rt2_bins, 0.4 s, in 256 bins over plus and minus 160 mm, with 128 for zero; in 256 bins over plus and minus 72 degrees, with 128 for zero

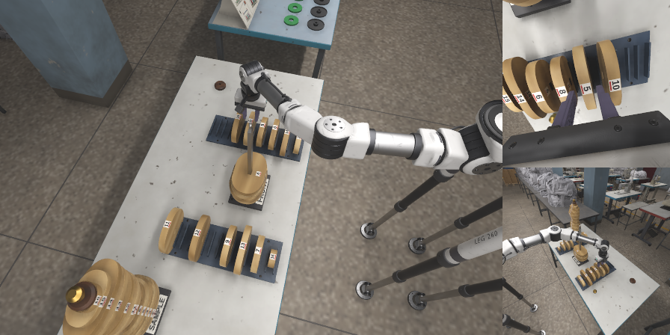R 869 -183 133, 0 0 -100, 100 0 0, 36. Base. Camera 690 527 1057, 11 -47 -88, -97 -25 1

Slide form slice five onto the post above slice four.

0 129 130 114 128 128 128 172 128 128 128
